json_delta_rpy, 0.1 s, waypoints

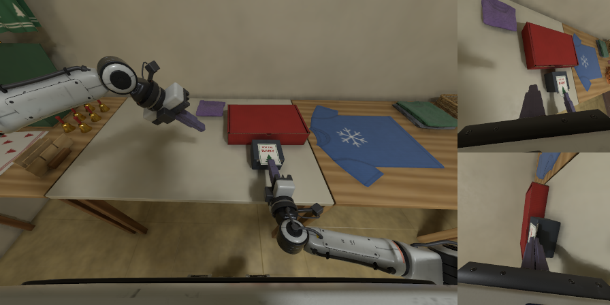R 481 -158 82, 98 -4 -22, -22 1 -98, 0. L 552 95 198, 31 -52 -80, -3 -85 53, 0. Base. Head 0 50. Camera 147 0 543, 64 0 -77, 0 -100 0

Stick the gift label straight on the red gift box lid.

{"right": {"position": {"x": 1.9, "y": 0.1, "z": 5.2}, "rotation": {"roll": 0.0, "pitch": 2.8, "yaw": 0.3}}, "left": {"position": {"x": 0.7, "y": -1.1, "z": 0.3}, "rotation": {"roll": 0.0, "pitch": 0.3, "yaw": 0.0}}, "base": {"forward": 0.1, "left": 0.0, "turn_left": 0.0}, "head": {"pan": 0.0, "tilt": -0.1}}
